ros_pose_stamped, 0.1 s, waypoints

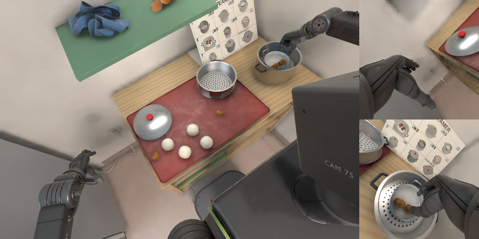R 456 -563 166, -9 3 -100, 99 -12 -9, 18, tips 12 18 104, 13 61 106, 5 36 62, -8 34 55, -18 33 50. L 448 405 208, 9 -1 -100, -99 14 -9, 81, tips 13 10 103, 18 -89 104, 3 -90 105, -11 -90 102, -24 -88 86. Base. Camera 133 146 793, 44 -15 -89, -53 -84 -13
right_pose: {position: {x: 0.4560, y: -0.5628, z: 0.1664}, orientation: {x: -0.749, y: -0.661, z: 0.025, w: 0.041}}
right_gripper: {position: 0.0177}
right_thumb: {thumb_x: 0.0124, thumb_y: 0.0182, thumb_z: 0.1043}
right_index: {index_x: 0.0126, index_y: 0.0609, index_z: 0.1055}
right_middle: {middle_x: 0.0054, middle_y: 0.0361, middle_z: 0.0621}
right_ring: {ring_x: -0.0079, ring_y: 0.0337, ring_z: 0.0550}
right_little: {little_x: -0.0182, little_y: 0.0331, little_z: 0.0495}
left_pose: {position: {x: 0.4483, y: 0.4046, z: 0.2084}, orientation: {x: -0.656, y: 0.754, z: -0.034, w: 0.029}}
left_gripper: {position: 0.0806}
left_thumb: {thumb_x: 0.0127, thumb_y: 0.0103, thumb_z: 0.1033}
left_index: {index_x: 0.0177, index_y: -0.0890, index_z: 0.1043}
left_middle: {middle_x: 0.0033, middle_y: -0.0895, middle_z: 0.1052}
left_ring: {ring_x: -0.0105, ring_y: -0.0901, ring_z: 0.1021}
left_little: {little_x: -0.0237, little_y: -0.0879, little_z: 0.0857}
base: {forward: 0.0000, left: 0.0000, turn_left: 0.000}

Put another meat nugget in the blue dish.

right_pose: {position: {x: 0.4446, y: -0.4625, z: 0.1487}, orientation: {x: -0.818, y: -0.571, z: 0.002, w: 0.066}}
right_gripper: {position: 0.0176}
right_thumb: {thumb_x: 0.0125, thumb_y: 0.0179, thumb_z: 0.1044}
right_index: {index_x: 0.0126, index_y: 0.0608, index_z: 0.1055}
right_middle: {middle_x: 0.0054, middle_y: 0.0363, middle_z: 0.0619}
right_ring: {ring_x: -0.0080, ring_y: 0.0335, ring_z: 0.0551}
right_little: {little_x: -0.0179, little_y: 0.0332, little_z: 0.0482}
left_pose: {position: {x: 0.4486, y: 0.4053, z: 0.2080}, orientation: {x: -0.656, y: 0.753, z: -0.034, w: 0.030}}
base: {forward: 0.0004, left: -0.0001, turn_left: 0.000}
